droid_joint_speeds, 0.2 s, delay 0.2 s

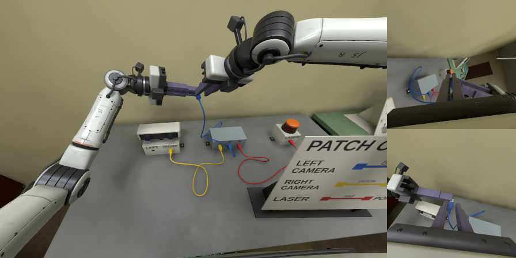R joints 115 41 -103 111 -103 53 70, 563 -65 319, 60 36 -71, 25 -93 -26, 26. L joints 51 13 -25 78 -92 68 30, 601 -39 300, 21 -94 -27, -15 -30 94, 7. Torso joints 386. Base. Head -4 46. Camera 150 -6 557, 70 -5 -72, -7 -100 0

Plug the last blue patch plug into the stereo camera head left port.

[-0.06, -0.08, -0.02, -0.01, -0.13, 0.02, 0.23, 0.80, 0.00, 0.00, 0.00, -0.01, 0.00, 0.00, -0.01, 1.00, 0.000, 0.000, 0.000, 0.00, 0.00, 0.00]
